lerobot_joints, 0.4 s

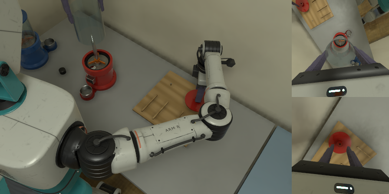R joints 81 51 -88 68 -93 84 95, 548 -398 74, -1 0 -100, -97 -22 1, 54. L joints 121 9 -98 58 -62 103 -74, 514 55 379, 0 0 -100, -82 57 0, 108. Torso joints 357. Base. Camera -126 -434 996, 52 21 -83, 37 -93 0
{"right_j1.pos": 81.0, "right_j2.pos": 50.7, "right_j3.pos": -87.9, "right_j4.pos": 68.3, "right_j5.pos": -93.4, "right_j6.pos": 83.7, "right_j7.pos": 94.8, "right_grip.pos": 42, "left_j1.pos": 121.0, "left_j2.pos": 8.6, "left_j3.pos": -98.1, "left_j4.pos": 58.3, "left_j5.pos": -62.2, "left_j6.pos": 103.4, "left_j7.pos": -74.0, "left_grip.pos": 84, "t1.pos": 357.5, "forward.pos": 0.0, "left.pos": 0.0, "turn_left.pos": 0.0}

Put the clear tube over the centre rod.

{"right_j1.pos": 78.8, "right_j2.pos": 50.6, "right_j3.pos": -88.0, "right_j4.pos": 66.8, "right_j5.pos": -93.8, "right_j6.pos": 80.9, "right_j7.pos": 93.4, "right_grip.pos": 42, "left_j1.pos": 114.2, "left_j2.pos": 13.3, "left_j3.pos": -100.3, "left_j4.pos": 70.3, "left_j5.pos": -66.4, "left_j6.pos": 93.8, "left_j7.pos": -68.9, "left_grip.pos": 76, "t1.pos": 357.5, "forward.pos": 0.0, "left.pos": 0.0, "turn_left.pos": 0.0}
